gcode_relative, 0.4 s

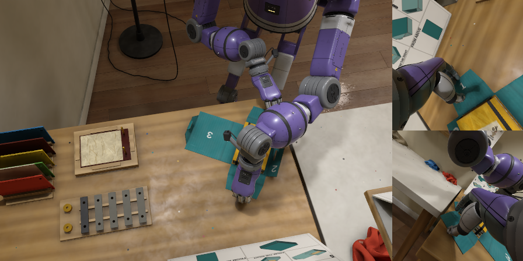R 354 129 850, 30 29 -91, 66 62 42, 47, tips 19 13 125, 21 75 126, 4 75 125, -13 76 122. L 630 130 849, -33 14 -93, -94 -2 33, 38, tips 15 -22 124, 21 -79 126, 4 -71 125, -12 -72 122. Base. Camera 1033 138 1902, -43 -18 -88, -40 92 0

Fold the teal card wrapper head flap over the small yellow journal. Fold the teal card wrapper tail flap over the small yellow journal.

T1 G91 G1 X1.5 Y0.0 Z13.1 A0.0 B0.0 C0.0 S32.5
T1 M100 (thumb) -3.0 4.4 -1.3
T2 G91 G1 X-2.4 Y-0.5 Z12.6 A0.0 B0.0 C0.0 S23.0
T2 M100 (index) 0.2 5.7 -1.8
